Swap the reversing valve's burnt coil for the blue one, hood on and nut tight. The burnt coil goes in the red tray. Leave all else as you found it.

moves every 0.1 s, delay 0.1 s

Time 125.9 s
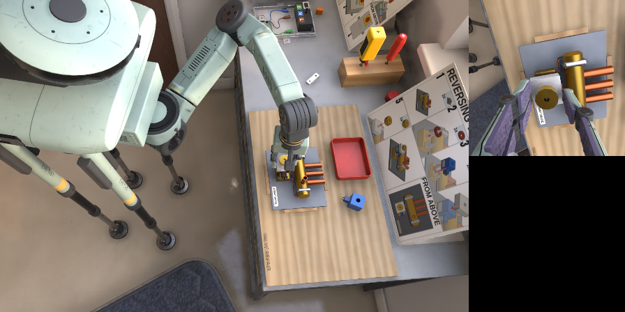C566 R534736352501600500599499484043e501694435

R500500500500532499500
R500500500501532500500
R500500500501532500500
R500501500500532500500
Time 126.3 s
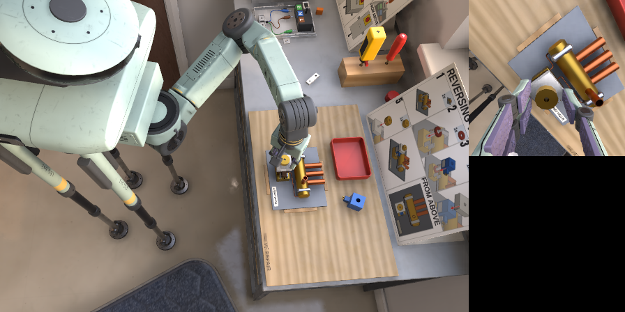C566 R534736352502600499584498446043e505702435

R500501500500532500500
R500500501501532500500
R500500500501532500500
R501500500500532500500
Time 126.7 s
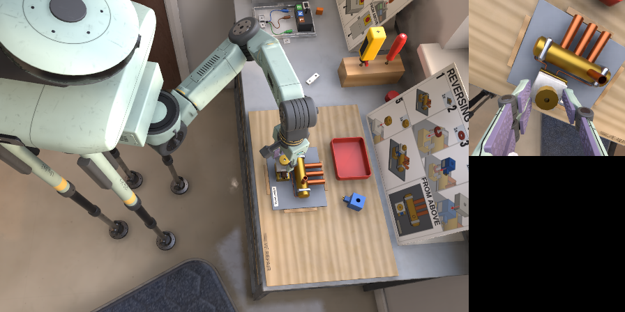C566 R534736352501600499545499411043e509709433

R501500500500532499500
R500500500500532499500
R499500499500532500500
R500500500501532500500
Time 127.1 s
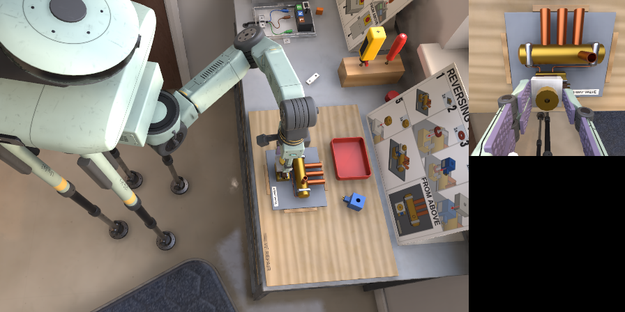C566 R534736352501600498501498400043e513715432

R500500500501532500500
R499500500500529500500
R499500500500518500500
hold
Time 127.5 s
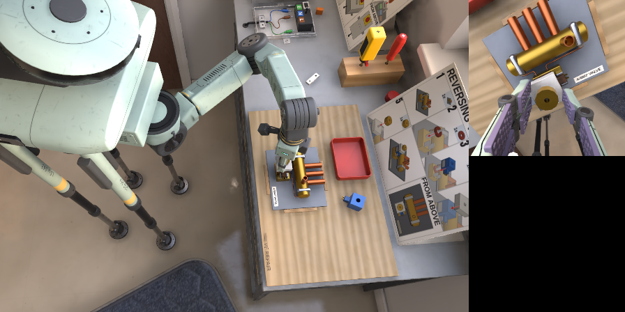C566 R534736352501600498458499409043e515719430

hold
R500500500500500500500
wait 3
R500500500500500500460
R500500500500500500460
